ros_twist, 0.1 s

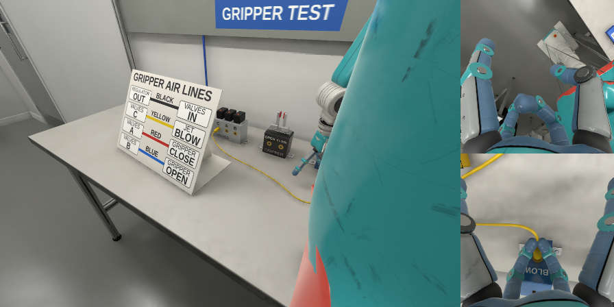R 123 -595 52, -12 -13 -98, 74 -68 0, 90, tips 0 -95 109, 95 0 109, 0 8 124, -8 0 123. L 415 49 605, 0 0 -100, 0 -100 0, 50, tips 0 32 123, 73 0 123, 0 -32 123, 17 0 79. Base. Head -57 35. Camera 123 -73 410, 44 -69 -58, -84 -54 0

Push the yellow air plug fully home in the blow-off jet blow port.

right_twist: {linear: {x: -0.002, y: -0.008, z: -0.002}, angular: {x: 0.00, y: 0.00, z: 0.00}}
right_gripper: {position: 0.075}
right_thumb: {thumb_x: 0.000, thumb_y: 0.000, thumb_z: 0.000}
right_index: {index_x: 0.000, index_y: 0.000, index_z: 0.000}
right_middle: {middle_x: 0.000, middle_y: 0.000, middle_z: 0.000}
right_ring: {ring_x: 0.016, ring_y: 0.000, ring_z: -0.007}
left_twist: {linear: {x: 0.000, y: 0.000, z: 0.000}, angular: {x: 0.00, y: 0.00, z: 0.00}}
left_gripper: {position: 0.049}
left_thumb: {thumb_x: 0.000, thumb_y: 0.000, thumb_z: 0.000}
left_index: {index_x: 0.000, index_y: 0.000, index_z: 0.000}
left_middle: {middle_x: 0.000, middle_y: 0.000, middle_z: 0.000}
left_ring: {ring_x: 0.000, ring_y: 0.000, ring_z: 0.000}
cmd_vel: {linear: {x: 0.000, y: 0.000}, angular: {z: 0.00}}
head: {pan: 0.00, tilt: 0.00}
